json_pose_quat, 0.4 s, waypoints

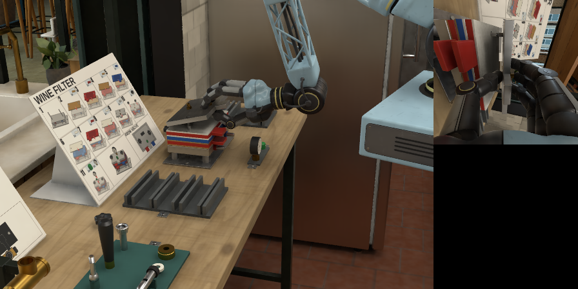R 716 -45 138, 93 30 -20, 20 6 98, 19, tips 0 -16 175, 30 13 177, 0 26 177, -30 13 177. Camera -209 1205 684, 54 -74 -39, -81 -58 -2
{"arm": {"position": [0.716, -0.045, 0.138], "rotation": [0.370, 0.459, 0.625, 0.511], "gripper": 0.019, "thumb": [0.000, -0.016, 0.175], "index": [0.030, 0.013, 0.177], "middle": [0.000, 0.026, 0.177], "ring": [-0.030, 0.013, 0.177]}}

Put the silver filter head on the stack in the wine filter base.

{"arm": {"position": [0.716, -0.044, 0.135], "rotation": [0.365, 0.464, 0.633, 0.502], "gripper": 0.004, "thumb": [0.000, -0.002, 0.169], "index": [0.030, 0.005, 0.174], "middle": [0.000, 0.018, 0.175], "ring": [-0.030, 0.005, 0.174]}}
